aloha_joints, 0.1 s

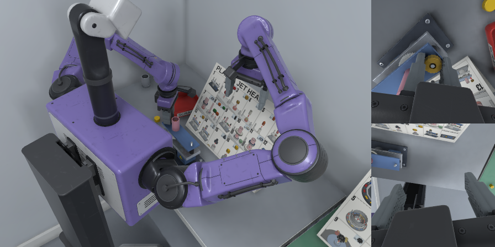R joints 140 49 76 107 -5 -130 95, 400 -181 383, 0 0 -100, 19 -98 0, 94. L joints 110 46 71 130 -54 -93 -132, 360 115 132, 0 0 -100, 88 48 0, 26. Torso joints 824. Base. Camera -257 -594 1014, 51 51 -70, 71 -71 0
[1.915, 0.800, 1.245, 2.275, -0.948, -1.631, -2.306, 0.28, 2.435, 0.848, 1.325, 1.869, -0.094, -2.261, 1.653, 1.00, 0.824, 0.000, 0.000, 0.000]

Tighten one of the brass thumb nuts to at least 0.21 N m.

[1.911, 0.802, 1.249, 2.275, -0.948, -1.635, -2.331, 0.00, 2.435, 0.847, 1.325, 1.868, -0.094, -2.261, 1.653, 1.00, 0.824, 0.000, 0.000, 0.000]
